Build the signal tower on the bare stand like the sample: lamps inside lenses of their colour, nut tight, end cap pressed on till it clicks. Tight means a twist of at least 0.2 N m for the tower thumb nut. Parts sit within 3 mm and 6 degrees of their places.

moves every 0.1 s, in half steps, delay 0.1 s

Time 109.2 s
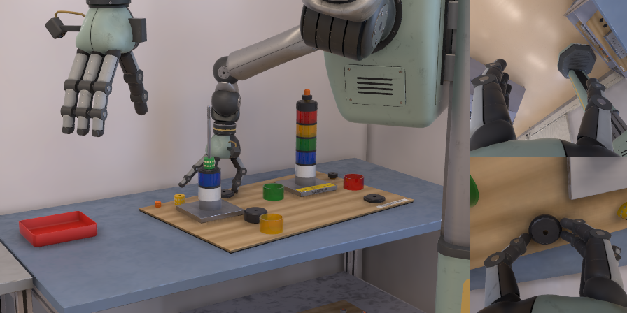C513 R487642748493600497411493455049t500460645i523526647m500527647r477603629e553537725 L457549517500600500540500592126t500576645i523426647m500426647r477426647e517462475

Ri500495500
Rt500501500i500494500
Rt500503500i500499499m500497499r500499501
Rt500506500i500497499m500495500r500496504
Rt500507500r500494505
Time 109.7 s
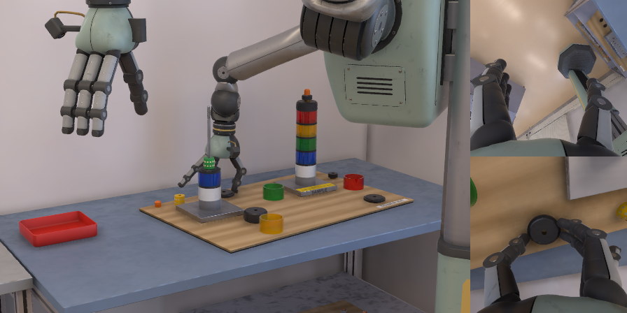C513 R486642748493600497411493455050t500458645i523522647m500526646r477603629e553537725 L457549517501600500540500592126t500576645i523426647m500426647r477426647e517462475

Rm500497500r500494505
Rm500497499r500494505
Rr500494505
Rr500494505
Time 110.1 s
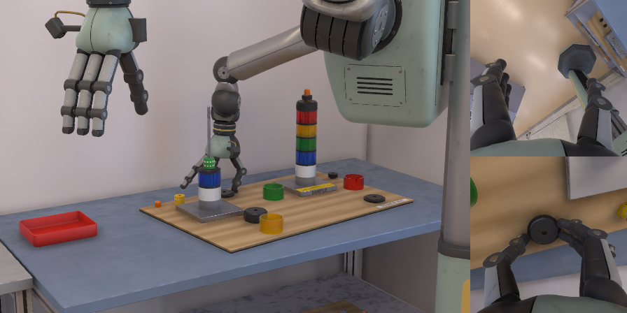C513 R486642748493600497411492455047t500459645i523522647m500524646r477597634e553537725 L457549517500600500540500592126t500576645i523426647m500426647r477426647e517462475

Rr500497502
hold
R501502498
R501496498r500498501
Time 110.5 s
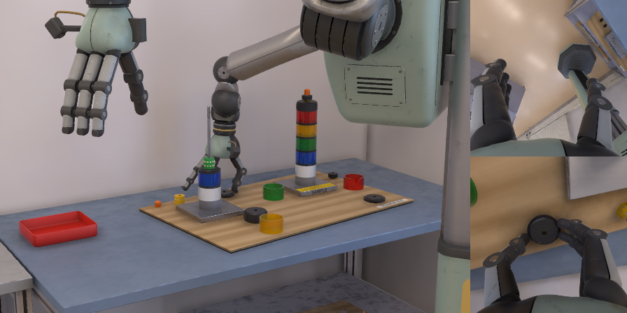C513 R486642748493600497411492455047t500459645i523522647m500524646r477592638e553537725 L457549517500600500540500592126t500576645i523426647m500426647r477426647e517462475

R501494498r500496502
R502492499t500506500i500496499m500497500r500496503
R502490499m500496500r500496503
R504484499
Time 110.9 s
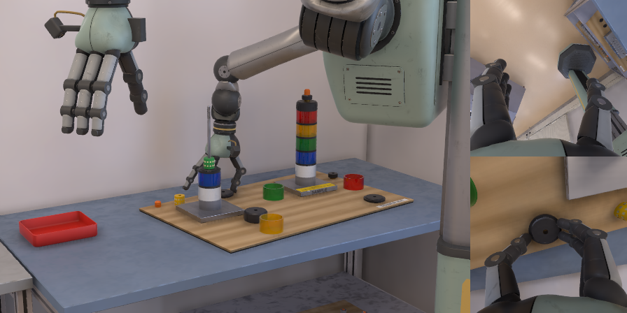C513 R486641748492600496411491455044t500462645i523522647m500523646r477589640e554537726 L457549517501600500540500592126t500576645i523426647m500426647r477426647e517462475

R508468498i500495499m500496499r500500499
R516452497500498500500
R543446495498490501500e547464523
R573454492498480501500r500497502
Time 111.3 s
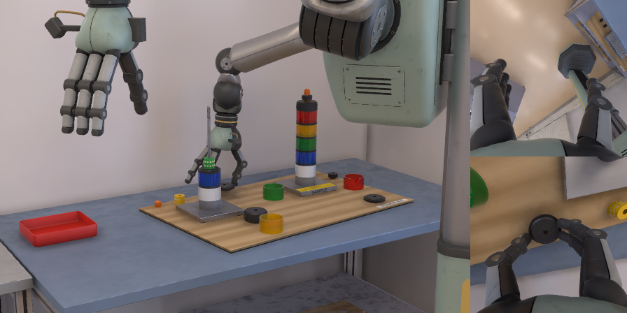C513 R488635748492600496411491455043t500462645i523522647m500523647r477587641e558534728 L457549517501600500540500592126t500576645i523426647m500426647r477426647e518462475

R591468491499472502500
R595482490497470503500
R591490491497470503500
R581494492498474501500
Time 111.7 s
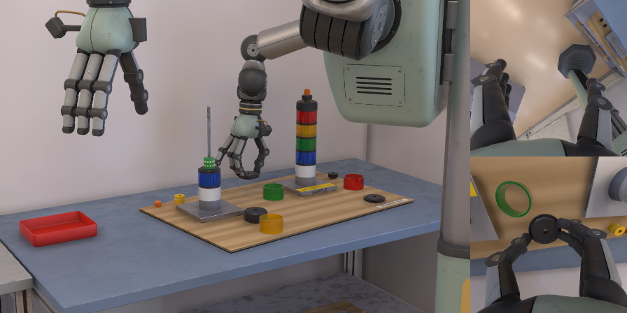C513 R506628746491599494421489439044t500462645i523522647m500523647r477585642e577527733 L457549517501600500540500592126t500576645i523426647m500426647r477426647e518462475

R567502492498480501500
R548506494498488501500
R526504496
hold
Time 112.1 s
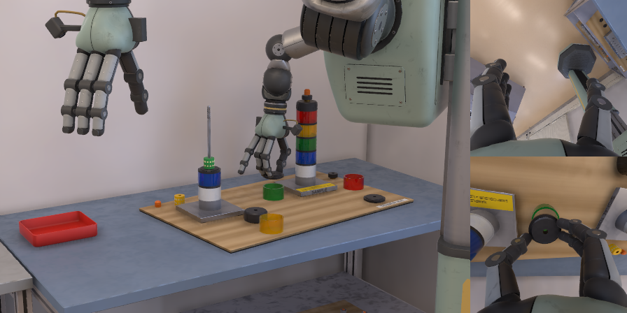C513 R520628744492599492432488428043t500462645i523522647m500523647r477584643e590526734 L457549517501600500540500592126t500576645i523426647m500426647r477426647e517462475

hold
hold
R494512494
R491524490
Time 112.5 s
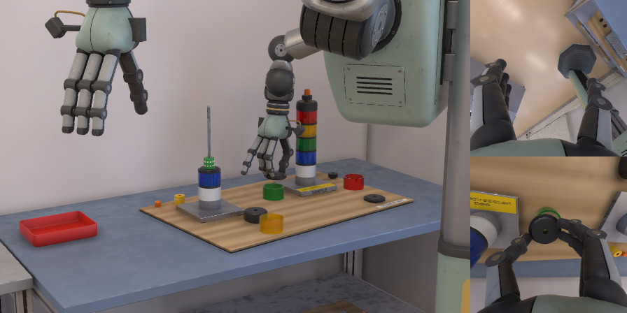C513 R520629744492599491432488428044t500462645i523522647m500523647r477584643e591526734 L457549517501600500540500592126t500576645i523426647m500426647r477426647e517462475

R493524492
R499518496
R501510498
R502506499t500504499i500497499m500497499
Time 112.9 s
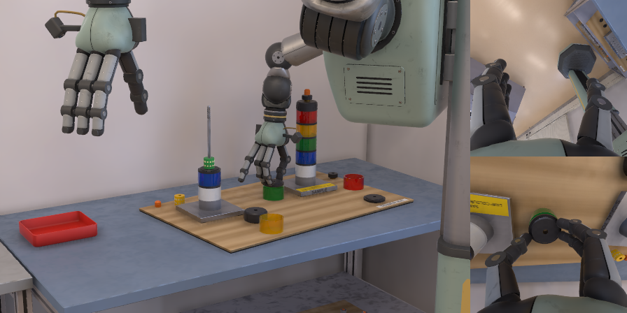C513 R519634743492599491432488428044t500462645i523522647m500523647r477584643e588528733 L457549517501600500540500592126t500576645i523426647m500426647r477426647e517462475

R502504499t500501500i500499500m500499500
Rt500499500i500501500m500501500
hold
Rt500499500i500501500m500501500
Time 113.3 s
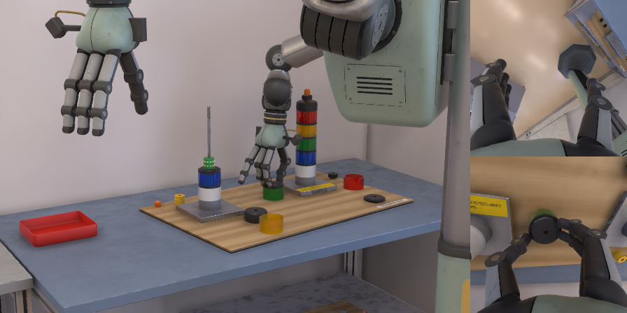C513 R519635743492599491432488428045t500461645i523522647m500523647r477584643e588528733 L457549517500600500540500592126t500576645i523426647m500426647r477426647e517462475

Rt500498500i500502500m500502500
Rt500496500i500504500m500504500
Rt500493500i500510500m500511500r500506496
R501500498502500501500t500491500i500517500m500519500r500512492
R505500496513500509500t500492500i500516500m500517500r500513492
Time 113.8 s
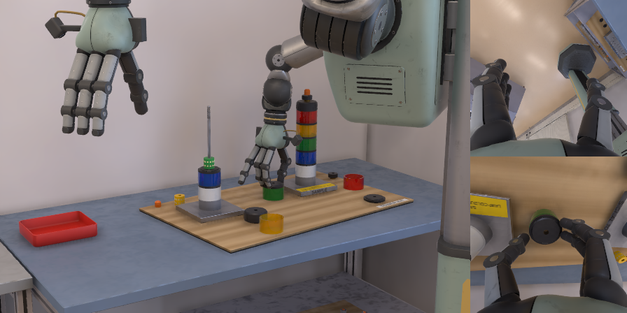C513 R519635743492599491432488428055t500457645i523528647m500530647r477586641e588528733 L457549517501600500540500592126t500576645i523426647m500426647r477426647e517462475

R509500495524502518500t500495500m500510500r500512491
R510500493530504522500t500499500m500503500r500508494
R508500493530504524500t500502500i500499500m500498500r500505495
R506502494530502524500t500506500m500497500
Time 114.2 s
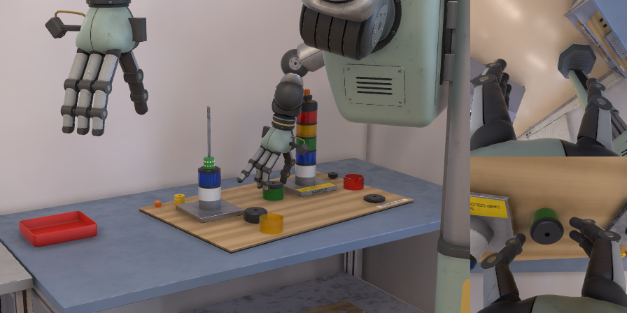C513 R520635743479597509432492427074t500451645i523542647m500543647r477598633e597527733 L457549517500600500540500592126t500576645i523426647m500426647r477426647e517462475

R506504494530502524500
R506504494530502522500
R509504495527500521500t500501500
R508500498517500514500t500504500i500496500m500496500r500503498
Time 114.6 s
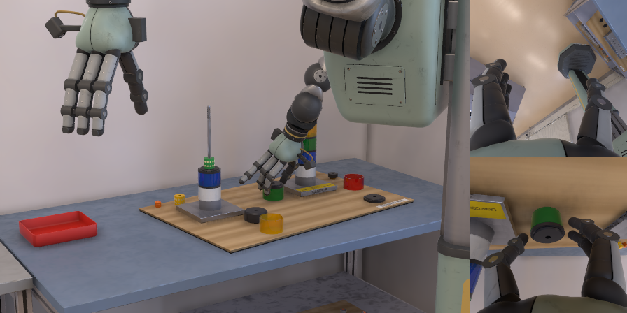C513 R521636742464588530431497427066t500456645i523540647m500540647r477598633e606526731 L457549517501600500540500592126t500576645i523426647m500426647r477426647e517462475

R506500498506500506500t500501500i500500499m500499500r500504496
Rt500502500i500499500m500499500
Ri500502500m500501500r500503497
Rt500502500i500498500m500498500
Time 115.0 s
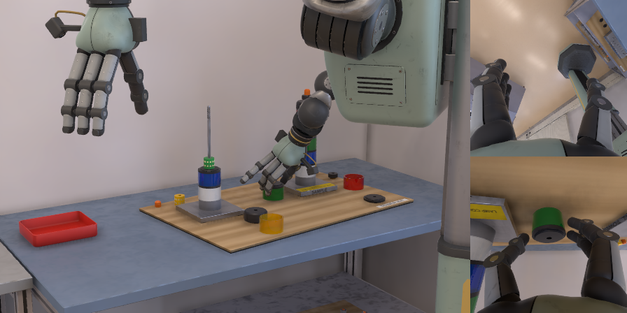C513 R521636742460585535432498427063t500458645i523538647m500538647r477601630e609525730 L457549517500600500540500592126t500576645i523426647m500426647r477426647e517462475

R501500498t500505500i500495500m500495500
hold
R501500498t500505500i500495500m500495500
Rt500505500i500495500m500495500
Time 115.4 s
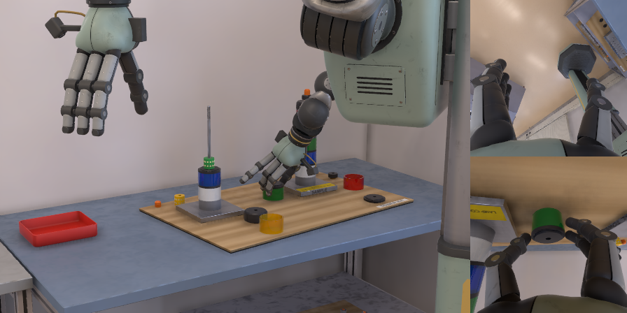C513 R521637742460585535432498427056t500461645i523535647m500535647r477603629e609526731 L457549517500600500540500592126t500576645i523426647m500426647r477426647e517462475

Rt500505500i500495500m500495500
Rt500500499i500495500m500500499
Rt500499500i500495500
Ri500495500
